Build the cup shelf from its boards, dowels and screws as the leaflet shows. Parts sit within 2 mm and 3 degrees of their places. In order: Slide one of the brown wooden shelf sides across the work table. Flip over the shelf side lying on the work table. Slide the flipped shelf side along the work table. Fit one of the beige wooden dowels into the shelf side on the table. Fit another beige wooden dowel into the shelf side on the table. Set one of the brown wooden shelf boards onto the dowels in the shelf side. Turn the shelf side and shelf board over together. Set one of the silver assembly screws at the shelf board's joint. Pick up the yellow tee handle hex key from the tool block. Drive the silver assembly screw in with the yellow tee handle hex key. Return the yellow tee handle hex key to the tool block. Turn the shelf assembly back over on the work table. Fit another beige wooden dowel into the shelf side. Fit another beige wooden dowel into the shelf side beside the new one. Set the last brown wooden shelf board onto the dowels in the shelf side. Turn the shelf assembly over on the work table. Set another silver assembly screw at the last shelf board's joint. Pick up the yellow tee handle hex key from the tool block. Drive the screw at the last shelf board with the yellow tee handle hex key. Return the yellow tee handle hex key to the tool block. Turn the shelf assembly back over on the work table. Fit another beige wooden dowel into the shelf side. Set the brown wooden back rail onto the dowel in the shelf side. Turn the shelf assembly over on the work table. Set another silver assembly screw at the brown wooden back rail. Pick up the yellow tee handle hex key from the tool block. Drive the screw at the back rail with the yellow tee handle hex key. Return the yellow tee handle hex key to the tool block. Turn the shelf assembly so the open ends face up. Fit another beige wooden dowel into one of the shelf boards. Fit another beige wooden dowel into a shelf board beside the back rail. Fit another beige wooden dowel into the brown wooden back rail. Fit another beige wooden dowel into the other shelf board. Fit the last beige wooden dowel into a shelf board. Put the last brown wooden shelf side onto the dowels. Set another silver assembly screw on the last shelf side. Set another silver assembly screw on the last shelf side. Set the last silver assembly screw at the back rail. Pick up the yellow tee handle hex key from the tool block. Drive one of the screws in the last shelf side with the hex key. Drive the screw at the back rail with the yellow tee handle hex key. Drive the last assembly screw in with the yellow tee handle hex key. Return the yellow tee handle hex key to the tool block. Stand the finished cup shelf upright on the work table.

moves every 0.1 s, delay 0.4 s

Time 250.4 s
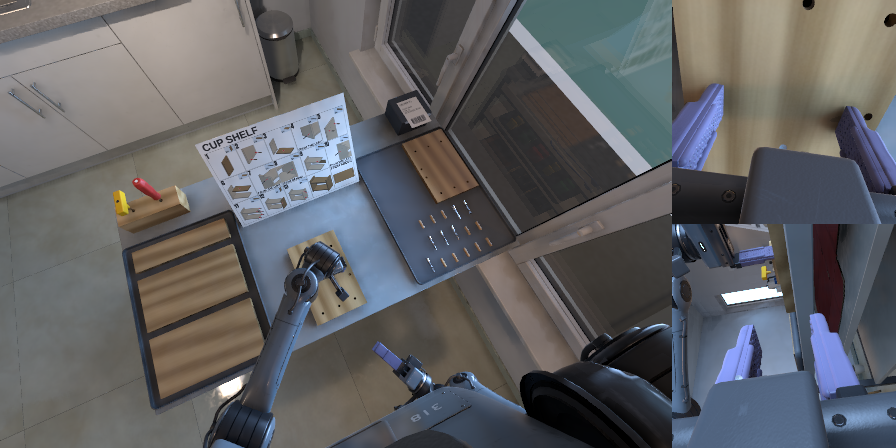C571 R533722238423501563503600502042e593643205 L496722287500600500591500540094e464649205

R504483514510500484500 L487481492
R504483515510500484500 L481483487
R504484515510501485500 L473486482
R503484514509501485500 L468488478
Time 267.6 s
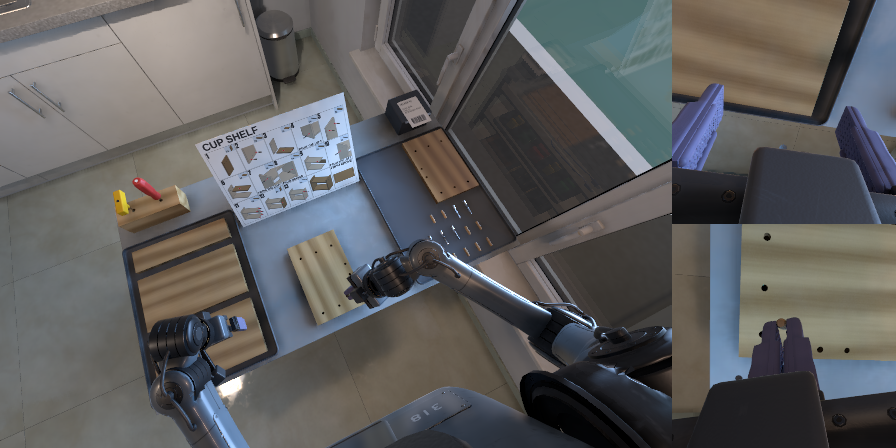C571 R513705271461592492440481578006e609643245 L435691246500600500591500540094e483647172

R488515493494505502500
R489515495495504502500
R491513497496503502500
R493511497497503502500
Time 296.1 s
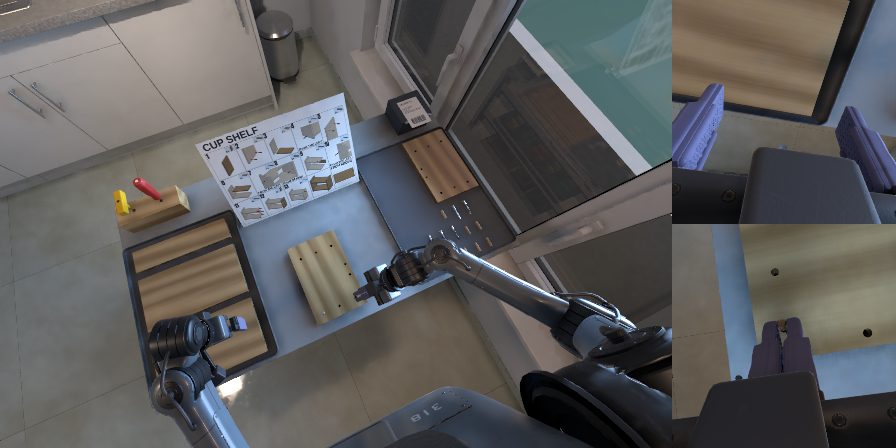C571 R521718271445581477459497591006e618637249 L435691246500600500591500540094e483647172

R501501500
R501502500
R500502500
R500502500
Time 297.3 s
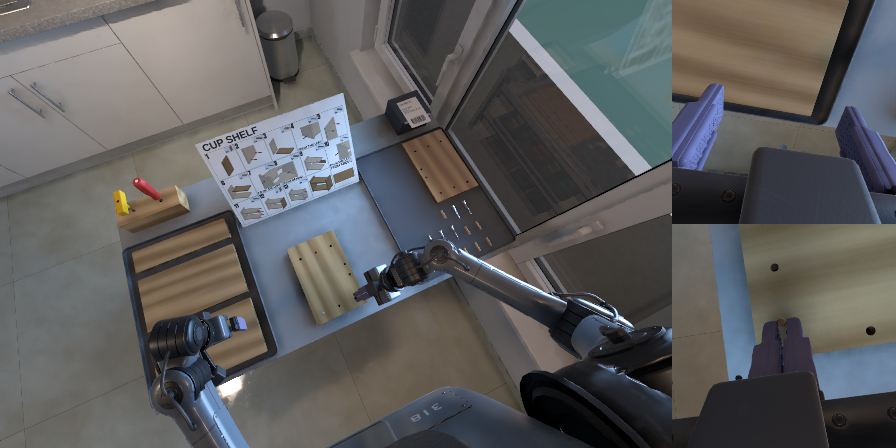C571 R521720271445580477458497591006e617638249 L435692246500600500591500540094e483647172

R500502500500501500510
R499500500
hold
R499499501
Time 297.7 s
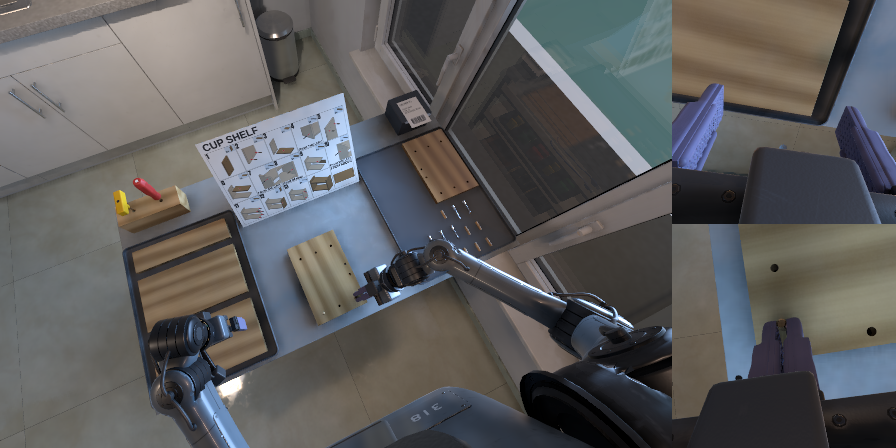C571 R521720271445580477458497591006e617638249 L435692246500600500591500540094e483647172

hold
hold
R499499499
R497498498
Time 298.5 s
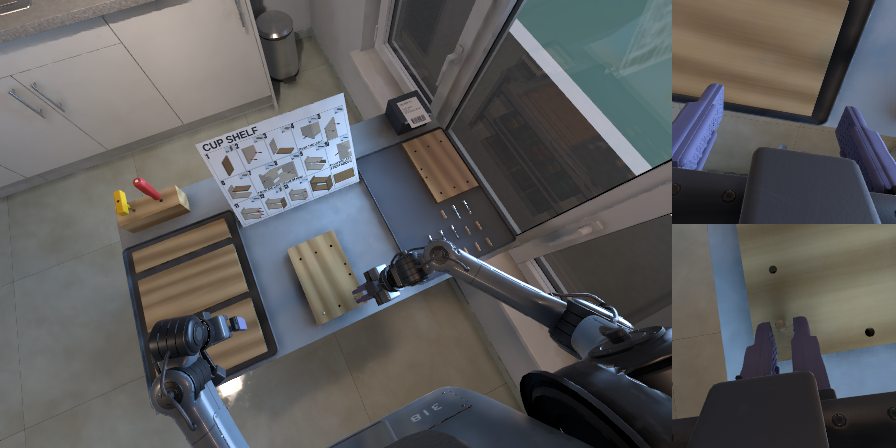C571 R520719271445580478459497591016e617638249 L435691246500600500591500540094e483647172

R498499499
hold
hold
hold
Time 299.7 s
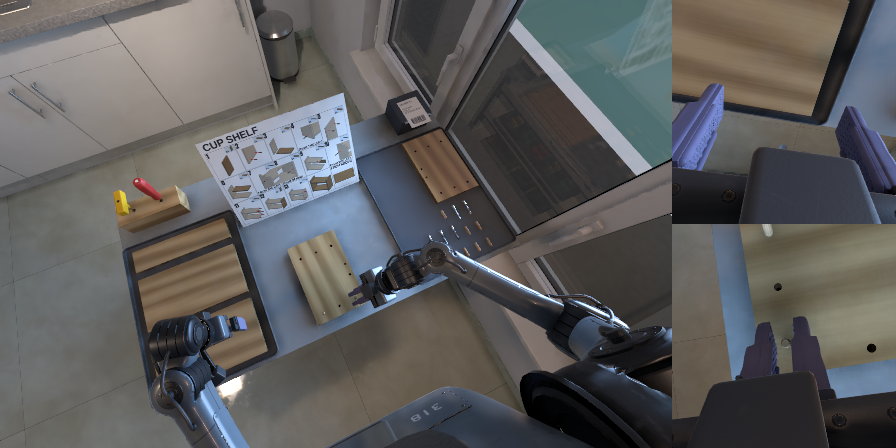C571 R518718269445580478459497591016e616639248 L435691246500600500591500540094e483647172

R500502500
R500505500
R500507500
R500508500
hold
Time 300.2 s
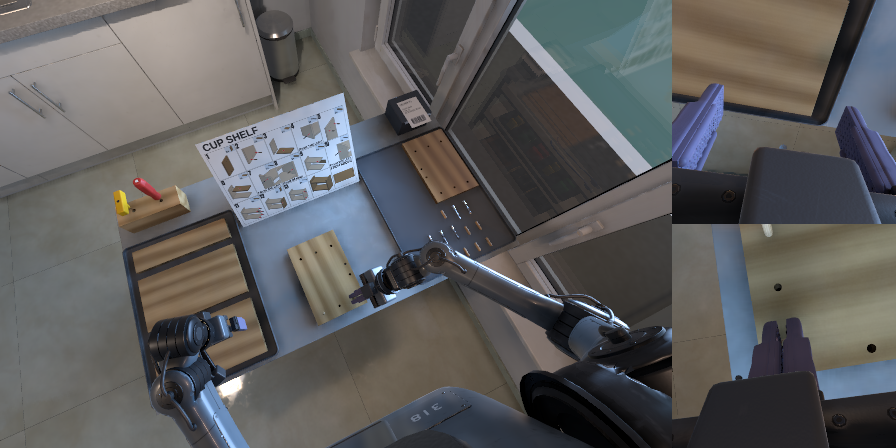C571 R518718269445580477459498591006e616639248 L435691246500600500591500540094e483647172

R500506500
R500507500
R500507500501500499500
R500508500
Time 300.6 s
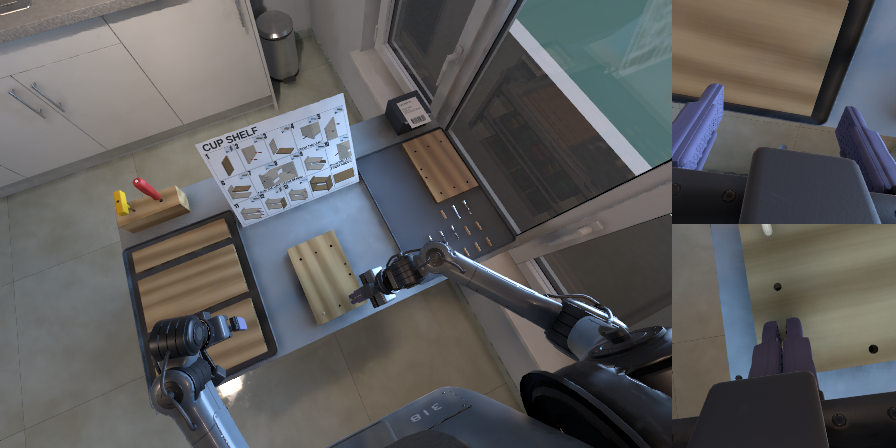C571 R518719269445580477459498591006e616639248 L435692246500600500591500540094e483647172

hold
hold
R499507500
R500508500
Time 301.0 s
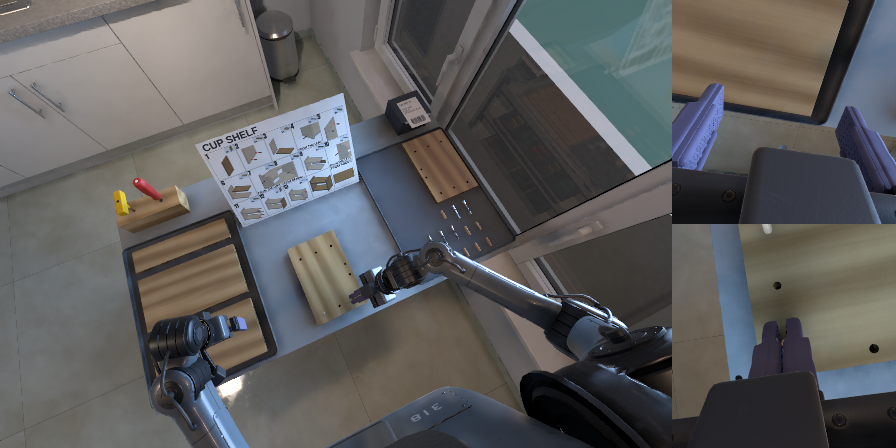C571 R518719270445580477459498591006e616639249 L435692246500600500591500540094e483647172

hold
hold
hold
hold
R499502499500500500522
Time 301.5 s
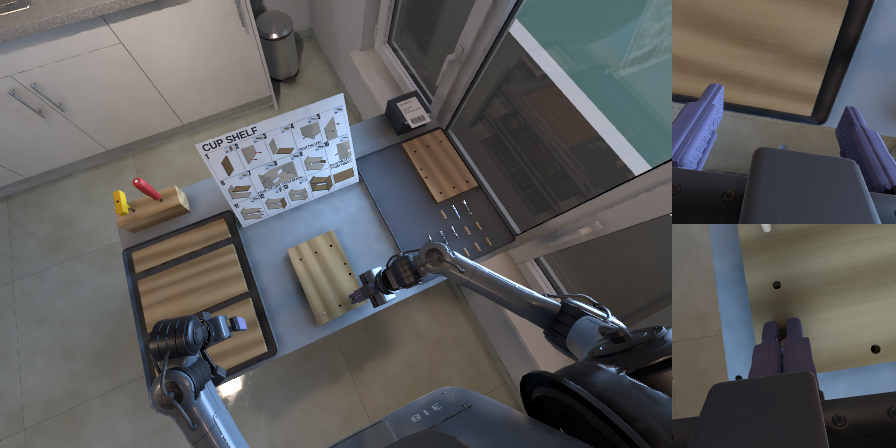C571 R518720270445580477459498591006e616639249 L435692246500600500591500540094e483647172

R499504499501500500500
R499503499
R499502499
hold
R501501498
R502499499
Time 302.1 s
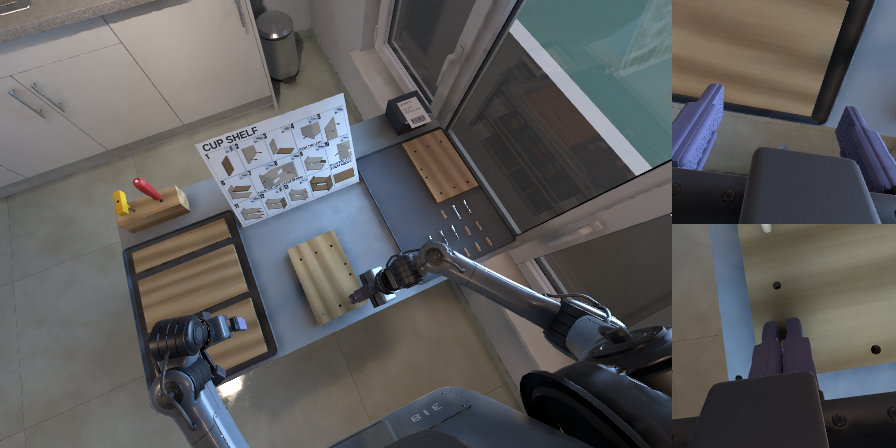C571 R518720270445580477459498591006e616639249 L435691246500600500591500540094e483647172

R503495501
R505490503
R507486504
R508484503
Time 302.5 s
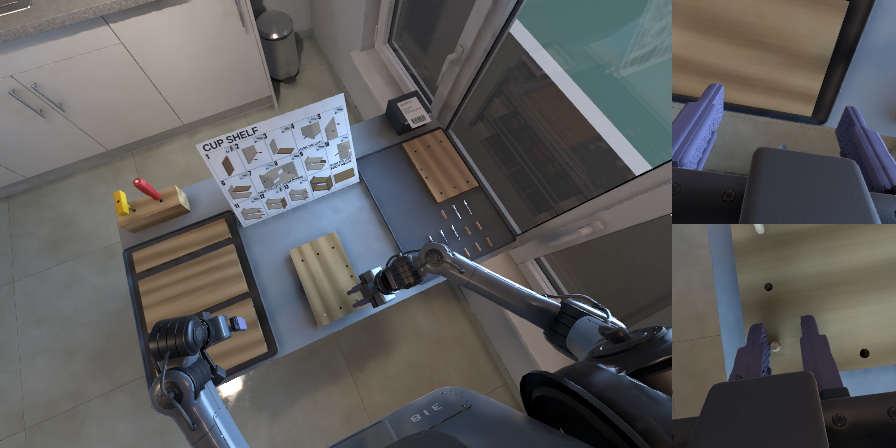C571 R517720270445580478459497591028e616639248 L435691246500600500591500540094e483647172

R508484503
R505488503
R503493501
R501497500
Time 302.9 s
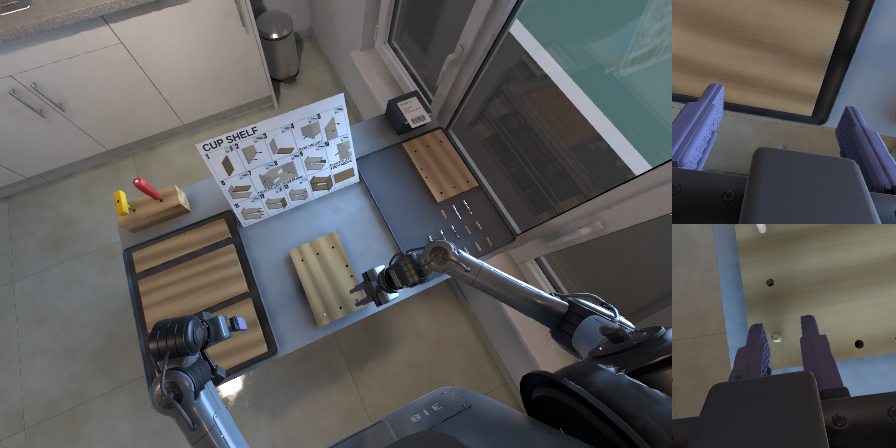C571 R520716270445580478459497591028e618637249 L435691246500600500591500540094e483647172

R500499500
hold
hold
hold
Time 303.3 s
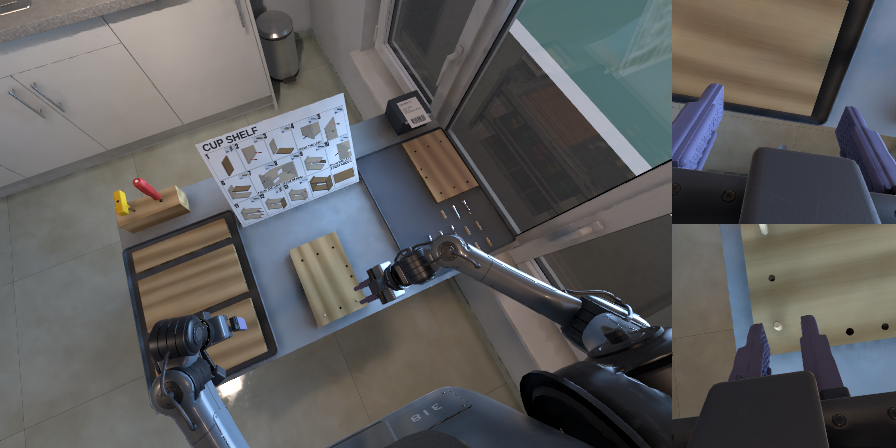C571 R522710271445581478459497591028e622635250 L435691246500600500591500541094e483647172

B500506500
B500516500
B500528500
B500538500
B500547500
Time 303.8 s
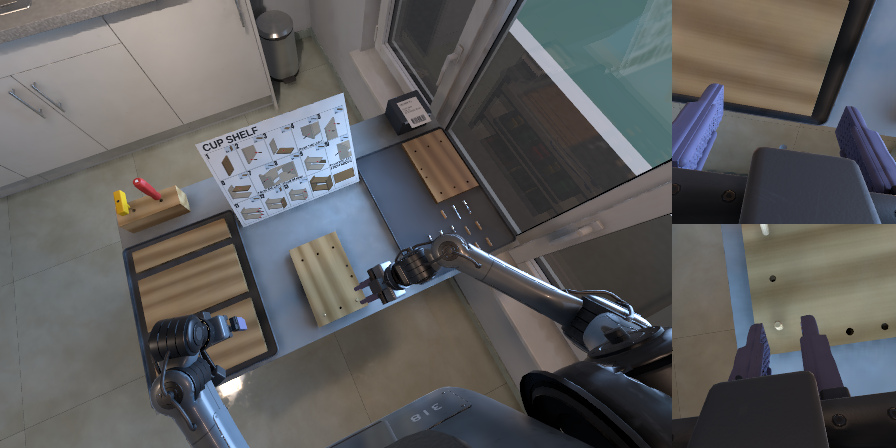C571 R522710271445580478459497591028e622635250 L435691246500600500591500540094e483647172

B499554500
B499559500
B500563500
B500564500
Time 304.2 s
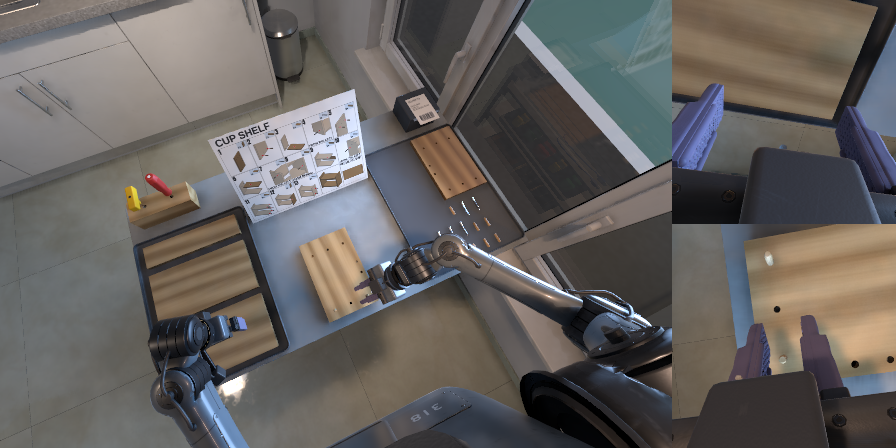C571 R513711268445580478459497591028e613635247 L426692243500600500592500540094e473648169

B500563500
B500560500
B499555500
B499548500
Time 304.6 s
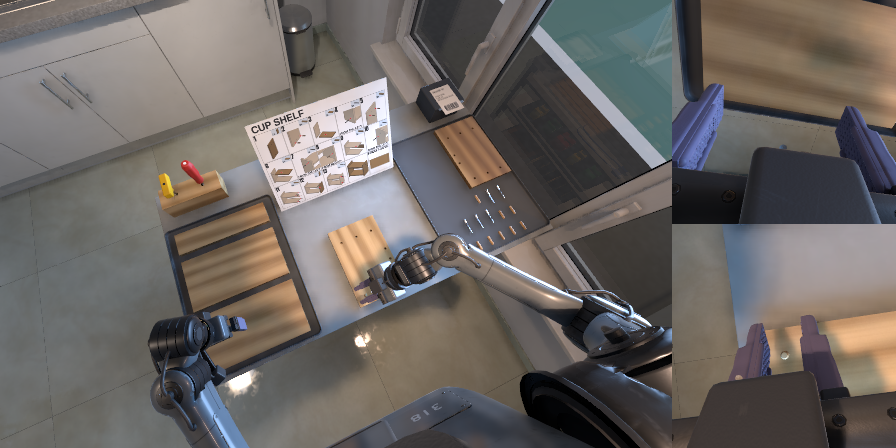C572 R511712265445580478459497591028e611636244 L424693241500600500592500540094e471649166

B500539500
B500529500
B500519500
hold
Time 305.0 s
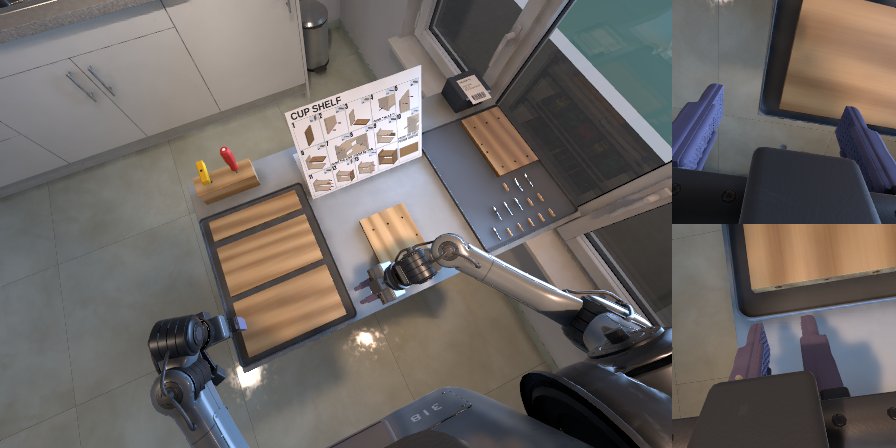C571 R515709269445580478459497591028e615633248 L428690244500600500591500541094e476646170

hold
hold
hold
hold
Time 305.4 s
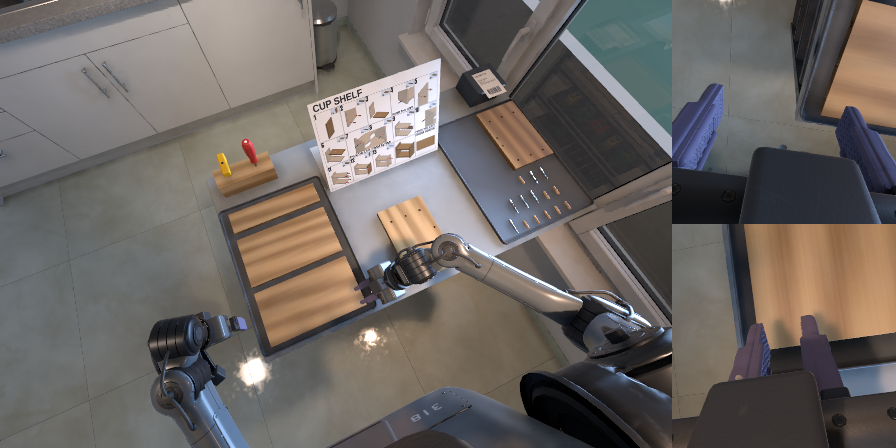C571 R518715271445580478459497591028e618640249 L431696246500600500592500540094e478652172

hold
hold
hold
hold
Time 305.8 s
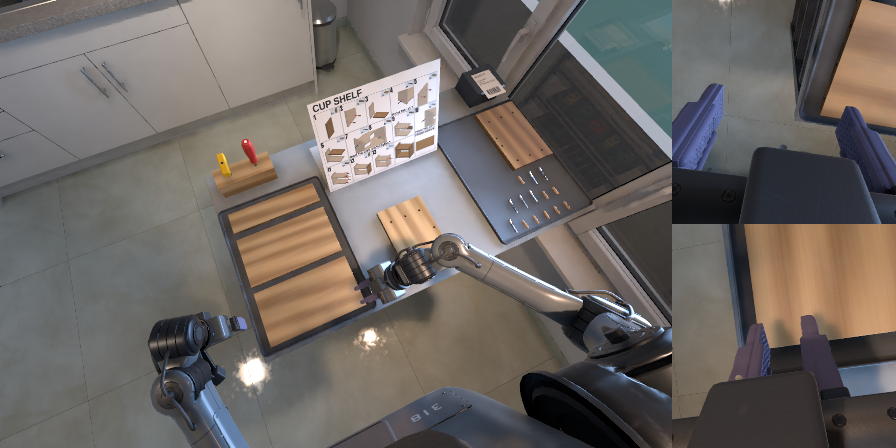C571 R520710271445580477457497590028e619634251 L433691245500600500591500542094e481647171

hold
hold
hold
hold
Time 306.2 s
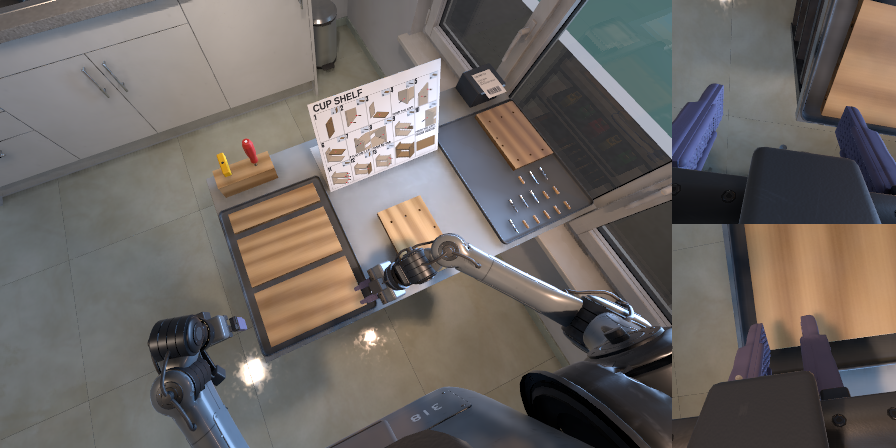C571 R520710271445580477457497590028e619634251 L433691245500600500591500542094e481647171

hold
L500500501
L500498506501502501500
L500495516504506502500
L501492528507511504500
L504488540510516506500
L507483549512521507500
L512478555514525508500
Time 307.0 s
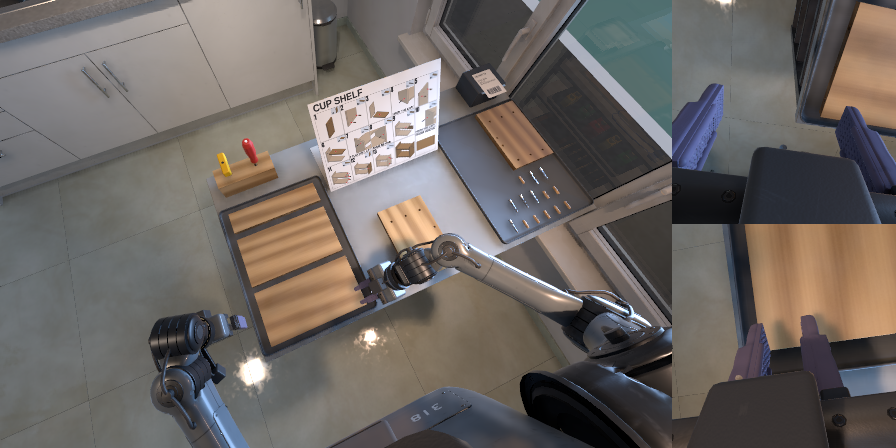C571 R520710271445580477457497590028e619634251 L433690247499600502592500539094e481647171

L519475560515529510500
L527473560515533512500
L534473557516537513500
L542475550515540513500
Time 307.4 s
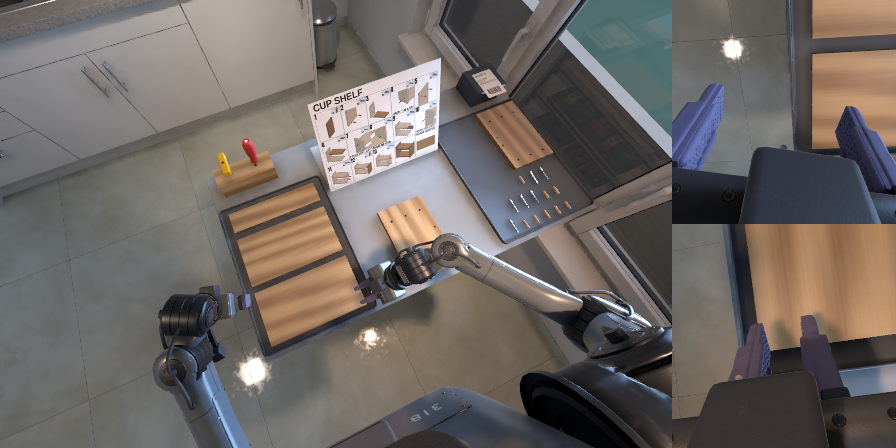C571 R520710271445580477457497590028e619634251 L435684266492598519599505513094e473649175

L549480540513542514500e458496519
L552488528511543515500
L550498514509544516500e453489520
L546505502507546517500e451485521
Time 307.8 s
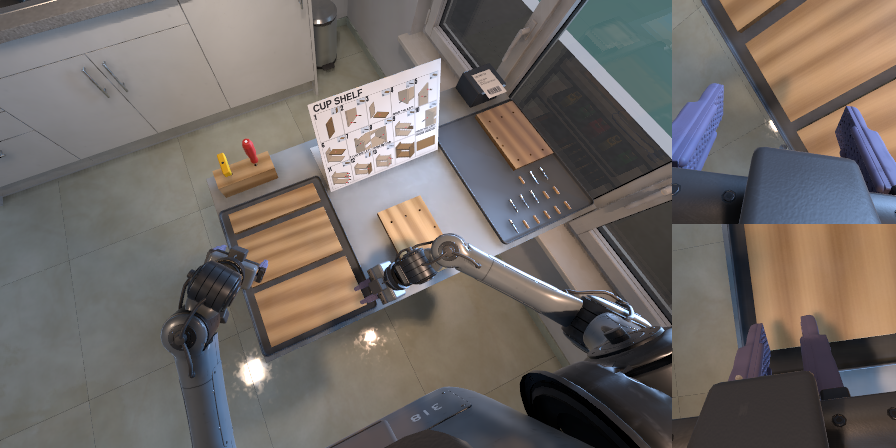C571 R519710271445580477457497590028e619634251 L448672292491589545590527465094e457651183

L539511492505546517500e453480521
L531515483503545517500e454476520
L520520474501544517500e456473519
L507524466498542516500e458471517
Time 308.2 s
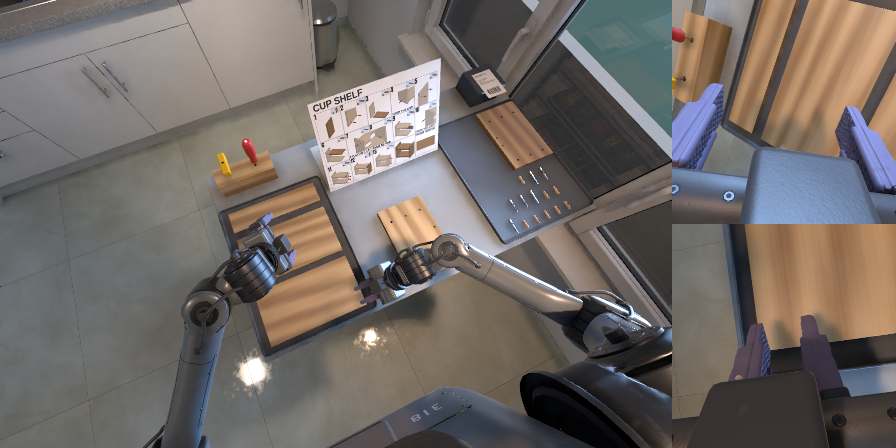C571 R520710271445580477457497590028e619634251 L470668302506580559541552425094e436647193

L494528461495538515500e461469514
L483528459493534514500e465468510
L475527458491529512500e469469507
L471524459490525510500e473471505
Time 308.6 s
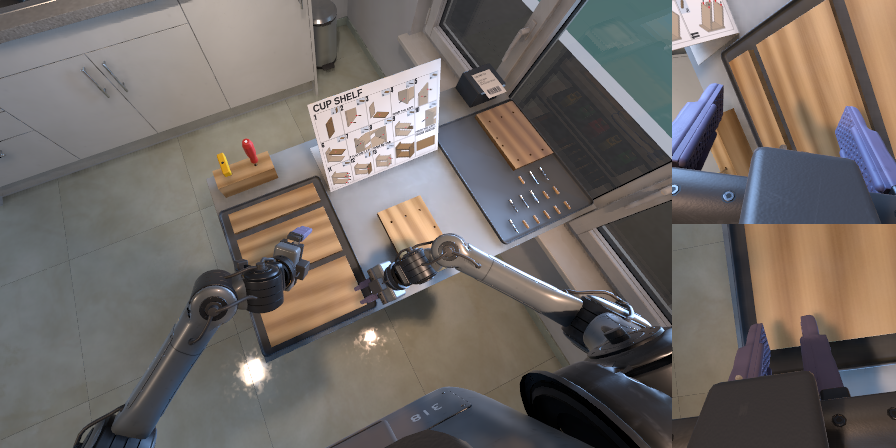C571 R520710271445580477457497590028e619634251 L481676294522583552472556422094e416637201

L469520462490521509500e478474503
L470515466491516507500e482478501
L474511471492512505500e486482500
L479507477493509504500
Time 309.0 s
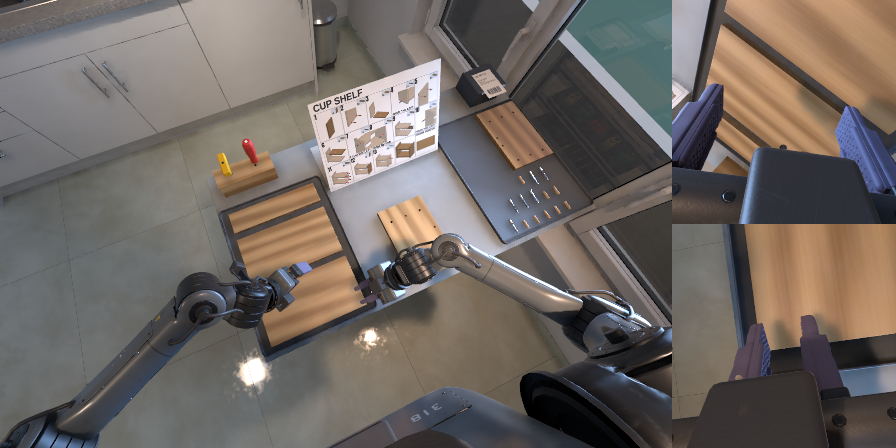C571 R520710271445580477457497590028e619634251 L473688276525592530428538442094e400624205

L486504485495507503500e494490500
L492503491
hold
hold
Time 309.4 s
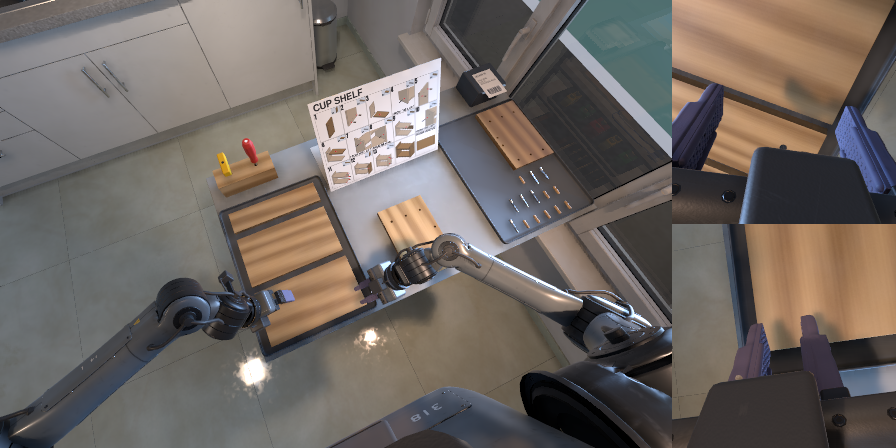C571 R519709271445580477457497590028e619634251 L461694261520597513413524457094e392613205

hold
hold
hold
R500500500500500500540
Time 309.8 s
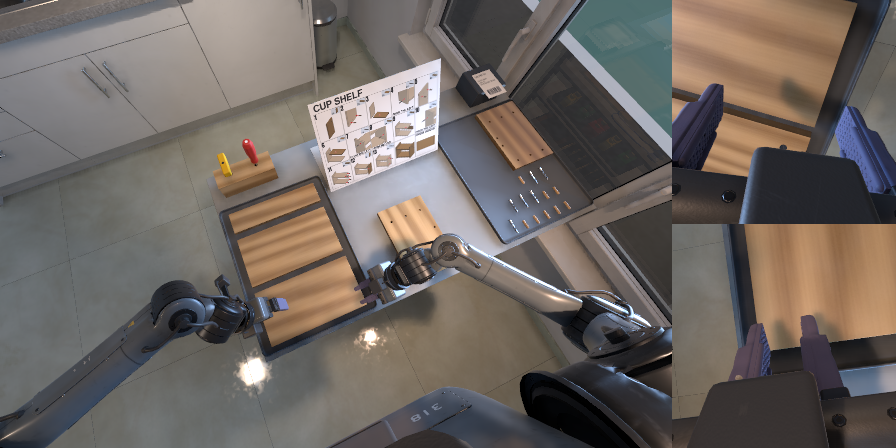C571 R520710271445580477457497590028e619634251 L458696258519598508411521460094e390611205

R500499500501498500540
R499499501502496500540
R498498501503493500540
R497496501505490499540
R496495502507487499540
R496495503507486499534
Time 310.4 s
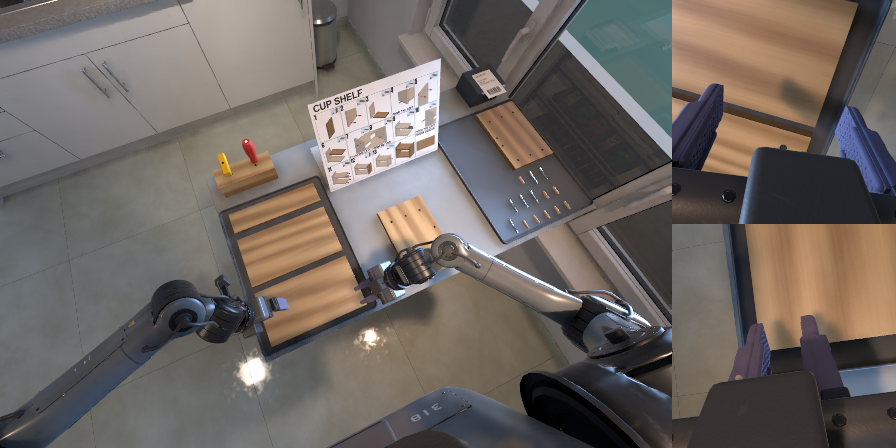C571 R520710271446581477456496590028e619634252 L458695258519598508411521460094e390611205

R496494503507485499500
R496494503508484499500
R496495504508484499500
R496495503508485499500
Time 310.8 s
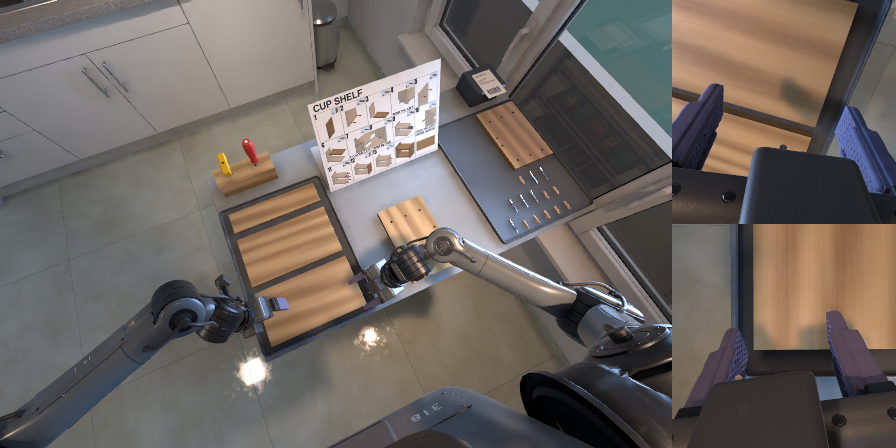C571 R518708272450583475443490582074e617634256 L458695258519598509411521460094e390611205

R495495503507485499500
R495495503507486499500
R496495504507486500500
R496494503507485500500e492498516
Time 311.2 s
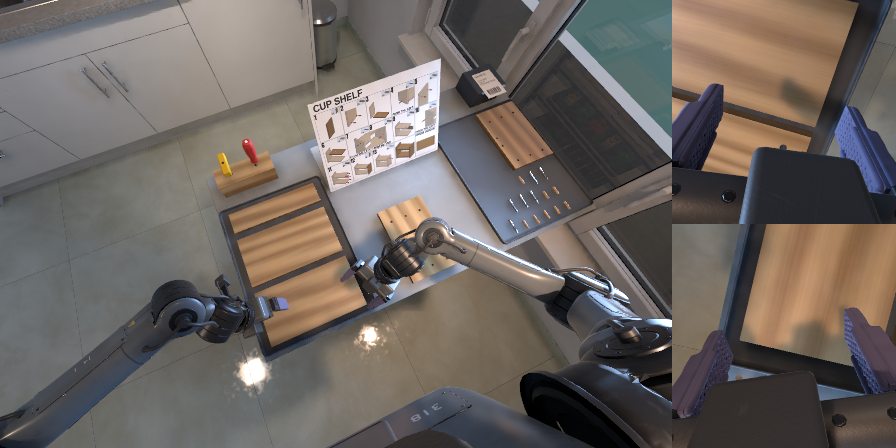C571 R517706273457586474426482564094e613635263 L458695258519598509411521460094e390611205

R496494503508484499500e492495522
R495495504508484499500e492492525
R496495504507485499500e492491524
R497495503507486499500e492490522
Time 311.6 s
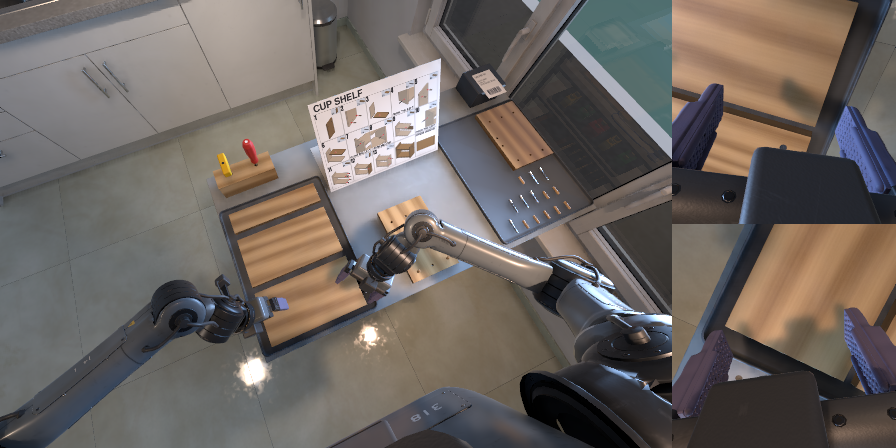C571 R515704275463590475413476544094e609635268 L458695258519598509411521460094e390611205

R496495503508486499500e491490521
R495494504508485499500e489490521
R495494504507485499500e488490521
R495494504507485499500e488489520
